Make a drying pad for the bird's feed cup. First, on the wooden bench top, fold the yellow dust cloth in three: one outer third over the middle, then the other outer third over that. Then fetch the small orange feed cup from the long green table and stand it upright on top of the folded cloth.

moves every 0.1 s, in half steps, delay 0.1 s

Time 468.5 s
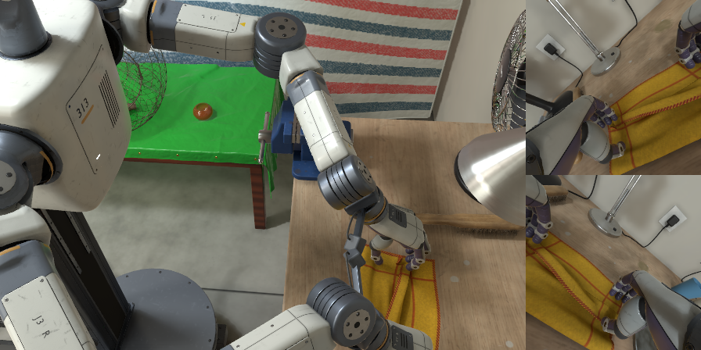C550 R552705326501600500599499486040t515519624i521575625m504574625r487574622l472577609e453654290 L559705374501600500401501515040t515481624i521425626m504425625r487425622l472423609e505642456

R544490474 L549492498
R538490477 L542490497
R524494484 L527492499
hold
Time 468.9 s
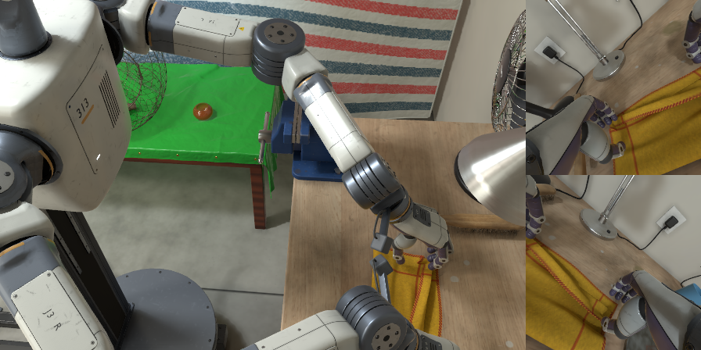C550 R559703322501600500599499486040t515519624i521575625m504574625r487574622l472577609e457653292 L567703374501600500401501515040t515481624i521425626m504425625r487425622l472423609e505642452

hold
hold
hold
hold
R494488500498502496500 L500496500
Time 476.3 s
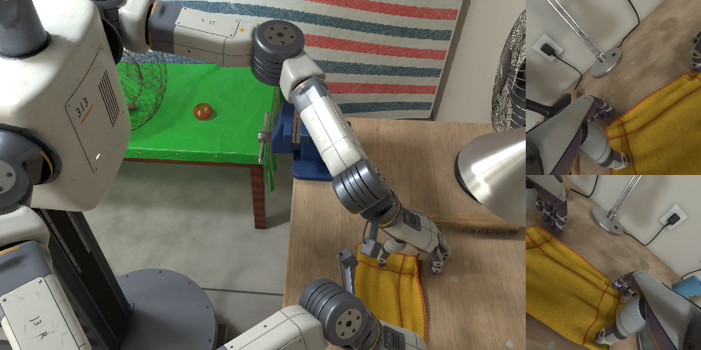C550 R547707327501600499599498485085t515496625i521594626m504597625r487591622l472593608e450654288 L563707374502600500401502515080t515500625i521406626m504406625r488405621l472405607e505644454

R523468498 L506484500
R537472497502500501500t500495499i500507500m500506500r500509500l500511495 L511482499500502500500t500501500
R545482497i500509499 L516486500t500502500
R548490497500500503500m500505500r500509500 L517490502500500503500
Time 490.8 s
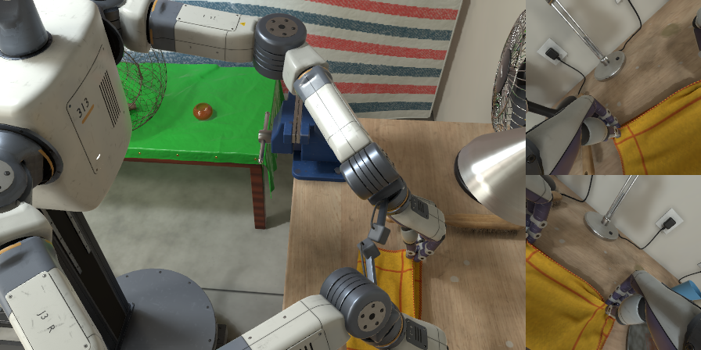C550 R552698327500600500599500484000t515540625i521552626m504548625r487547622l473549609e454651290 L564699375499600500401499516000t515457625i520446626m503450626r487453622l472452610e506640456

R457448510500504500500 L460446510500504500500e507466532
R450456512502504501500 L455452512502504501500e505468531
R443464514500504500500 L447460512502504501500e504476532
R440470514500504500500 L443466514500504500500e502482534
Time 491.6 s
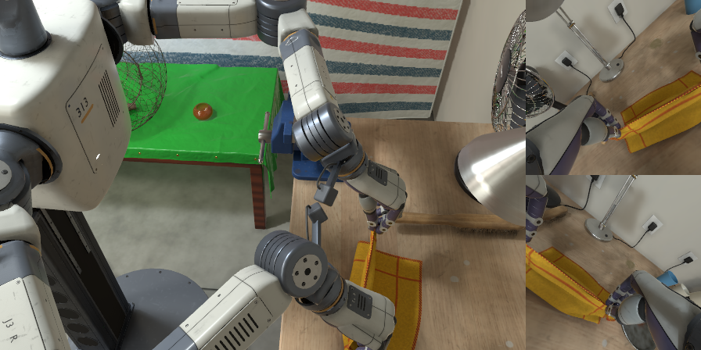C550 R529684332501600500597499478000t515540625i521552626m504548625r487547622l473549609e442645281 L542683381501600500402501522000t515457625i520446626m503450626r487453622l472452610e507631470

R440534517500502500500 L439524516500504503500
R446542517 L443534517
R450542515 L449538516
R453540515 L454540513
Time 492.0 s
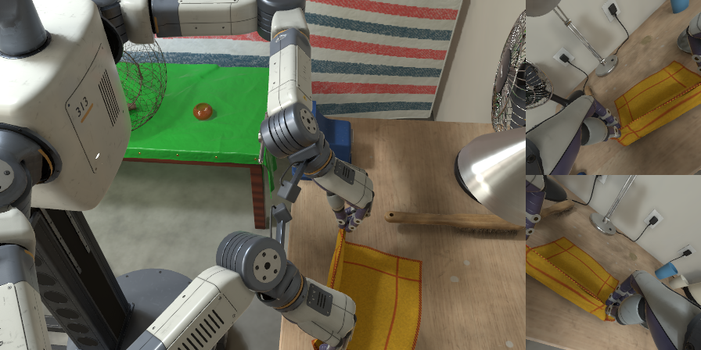C550 R519690335501600500597499476000t515540625i521552626m504548625r487547622l473549609e437646280 L531687384500600500403500524000t515457625i520446626m503450626r487453622l472452610e507633474

R461532511500502503500 L464534511
R474522509 L476524506
R493514502 L497516500500502500500
R508512497 L518512494
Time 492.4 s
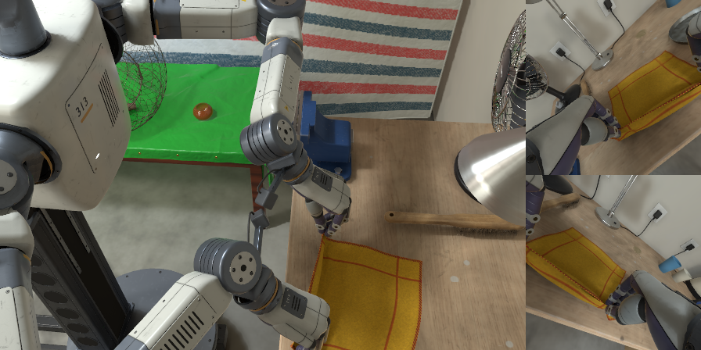C550 R511696337500600500597500475000t515540625i521552626m504548625r487547622l473549609e433648279 L523694386500600500403500524000t515457625i520446626m503450626r487453622l472452610e507638475

R522512493 L539512489e501502490
R529514491 L548516484e502498483
R535516490 L553522482
R536518489 L551526484
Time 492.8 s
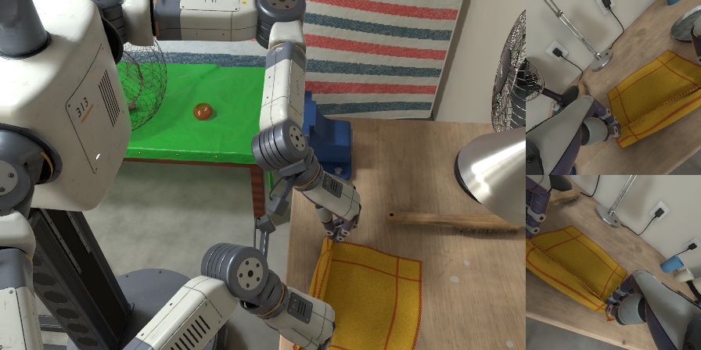C550 R514699336500600500597500475000t515540625i521552626m504548625r487547622l473549609e435649279 L530696384500600500403500525000t515457625i520446626m503450626r487453622l472452610e507638474

R535522488 L548530484500500500500
R530524489 L546530487
R525520493 L540528487
R519516493 L533524489
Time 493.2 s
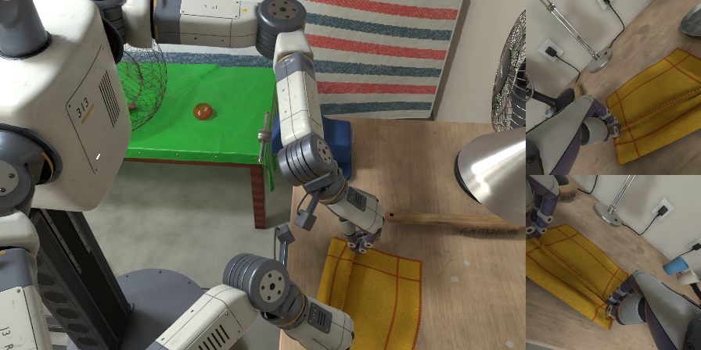C550 R521703334500600500597500475000t515540625i521552626m504548625r487547622l473549609e438651281 L540702381499600500403499525000t515457625i520446626m503450626r487453622l472452610e506641469

R511508496 L519514493
hold
R500500500500500497500
L499500502
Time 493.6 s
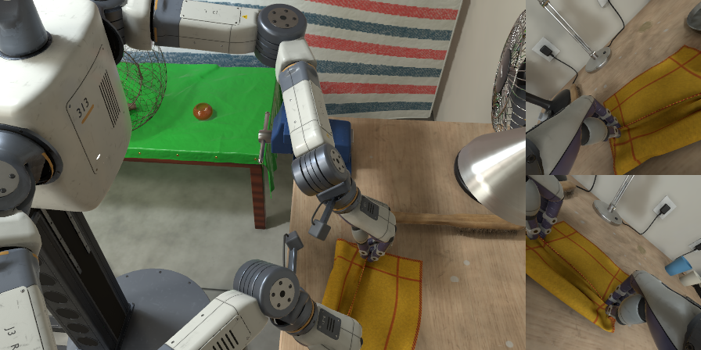C550 R524705333500600500597500475000t515540625i521552626m504548625r487547622l473549609e439652282 L544705379500600500403500525000t515457625i520446626m503450626r487453622l472452610e506643467

hold
hold
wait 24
Lt503474489
Rt502516493i500491496m500499498r500504500l499504500 Lt502482493i500510496m501503497r500496500l499496500
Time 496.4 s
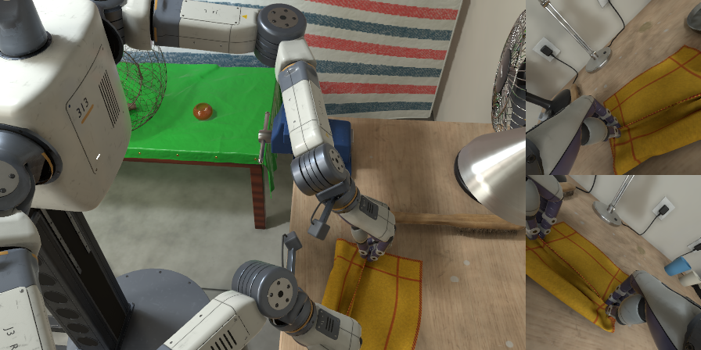C550 R524705333501600500597499475000t515540625i521552626m504548625r487547622l473549609e438652282 L544705379500600500403500525000t515457625i520446626m503450626r487453622l472452610e506643467

Rt501500498i500505500m500510500r500511500l499511501 Lt501501498i501498499m500493499r499487501l498486501
Rt500488499i500515500m500516500r500514500l499518500 Lt500515499i500489499m500483500r499483500l500482500
Rt500485500i499515499m500515500r500516500l500514500 Lt500518499i500487499m500486499r501488500
Rm500510500r500510500l501506499 Lt500516500m500490500r501491499
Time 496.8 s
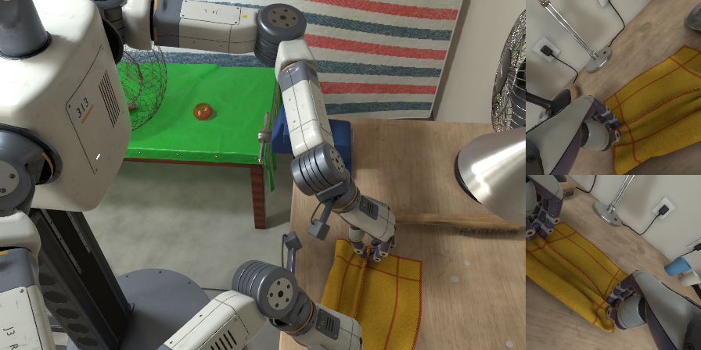C550 R524705333501600500597499475017t515532624i521564626m504563625r487562622l472565610e438652282 L544705379500600500403500525017t515468624i521436625m504435626r487437622l471435610e506643467

Ri500504500r500506500l501505499 Lt500507500i500496500m500497500l501496499
Rt500499500 Lt500501500
Rl500503500
Ri500499500 Ll500499500
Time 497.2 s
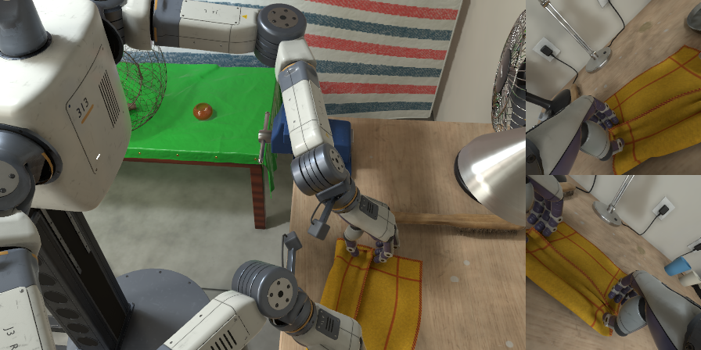C550 R524705333501600500597499475026t515527624i521567625m504567625r487568622l472570609e438652282 L544705379500600500403500525026t515474624i521432625m504432625r488432621l472430609e506643467

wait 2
R500494500t500501500i500499500r500494500l500494500 L500484500
R497488500502502501500t500508499i500495499m500498500 L504470498
R493484502500504503500t500503500i500498500m500499500 L521468491
R489486506500506503500t501509498i500494499m500497499r500498500l500498500 L537482485e501484477
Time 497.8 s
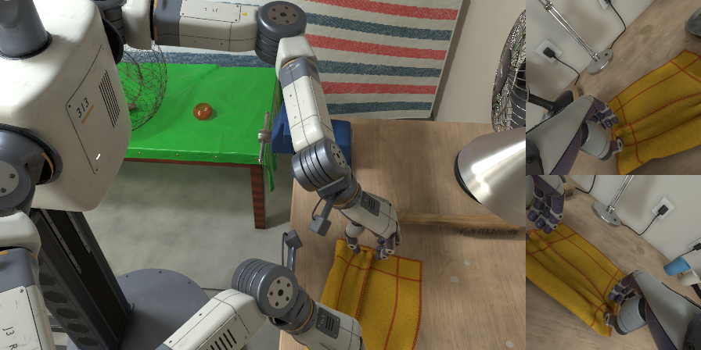C550 R523703333500600500597500474019t515531624i521564625m504566625r487562622l472565609e438652281 L546701379500600500403500525026t515474624i521432625m504432625r488432621l472430609e506641467

R486494509500508503500t500497501i500501500m500499500r500503500l500503500 L550492479
R486504509500510503500r500504500 L552500479501502498500
R491512508 L551508481
R495514506 L548512481498502499500
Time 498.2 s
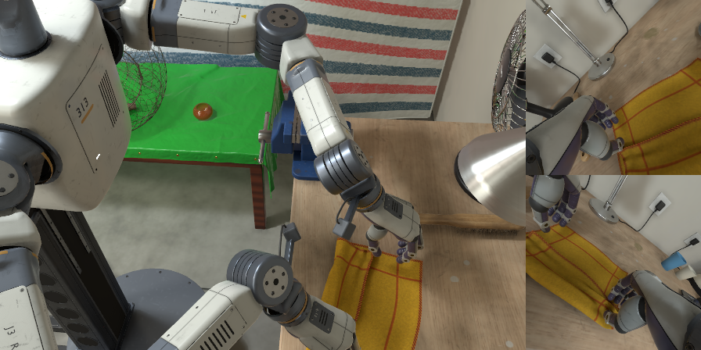C550 R521703335499600500595502469020t515530624i521564625m504565625r487565622l472567609e439652282 L554700375500600501403500525026t515474624i521432625m504432625r488432621l472430609e506640462

R499514502 L543514484
R500512500 L530514489
R500508500 L517510493
hold
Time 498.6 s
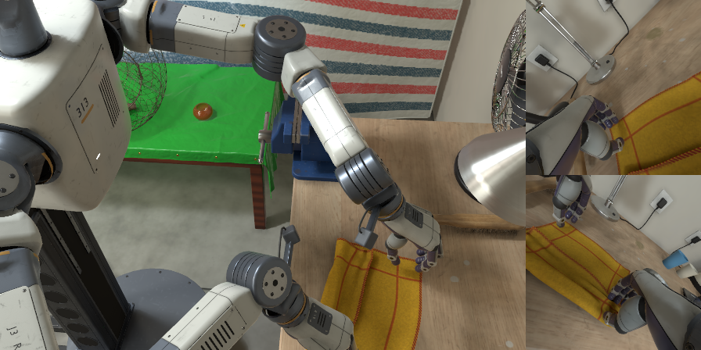C550 R520705335498600500595502469021t515529624i521565625m504565625r487566622l472567609e439653282 L562703373500600500403500526026t515474624i521432625m504432625r488432621l472430609e505642456

hold
hold
R500504500
R499510502
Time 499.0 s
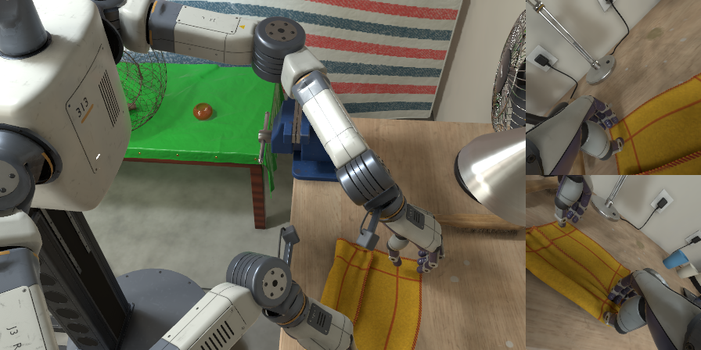C550 R520706335498600500595502469021t515529624i521565625m504565625r487566622l472567609e439653282 L562703372500600500403500526026t515474624i521432625m504432625r488432621l472430609e505643455

R497512500
R498510499
hold
R500508500502500501500i500501501
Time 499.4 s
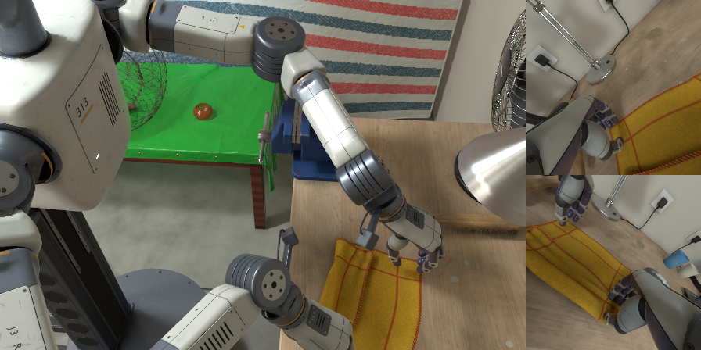C550 R520707335499600500595501469022t515528624i521565625m504565625r487566622l472567609e439654282 L562703372500600500403500526026t515474624i521432625m504432625r488432621l472430609e505643455

hold
Rm500500501
hold
Rm500501501
hold
Ri501502501
R497508500500500500500
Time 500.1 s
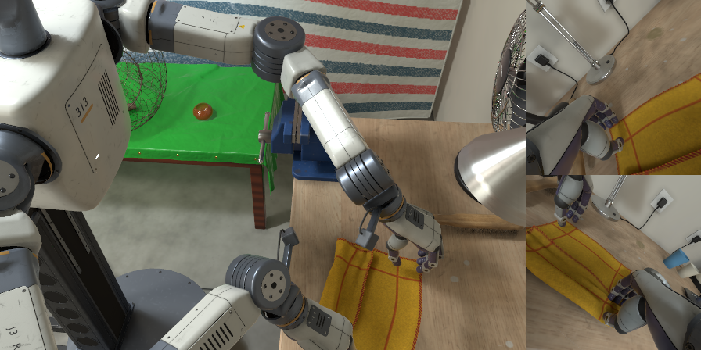C550 R520707335499600501595501469021t515528625i521564625m504565625r487566622l472567609e439654282 L562703372500600500403500526026t515474624i521432625m504432625r488432621l472430609e505643455

hold
R497508500500500500500i501503500
hold
R500506500
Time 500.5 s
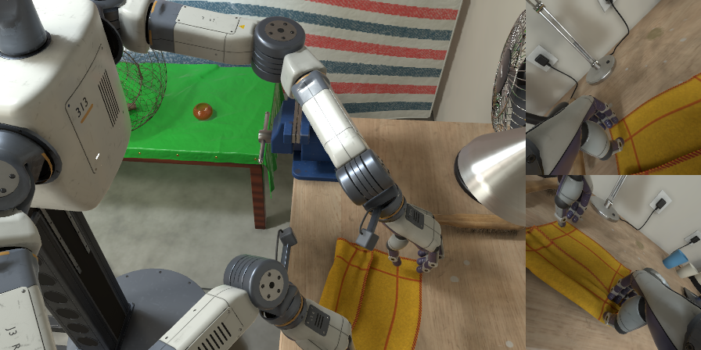C550 R520707335500600500595500469022t515529624i522566625m504565625r487566622l472567609e438654282 L562703372500600500403500526026t515474624i521432625m504432625r488432621l472430609e505643455

Ri500502500
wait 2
R500506500500500500500t499499500m499501500
R500506500498500499500i499501501
hold
R498508499i500500501m500501500
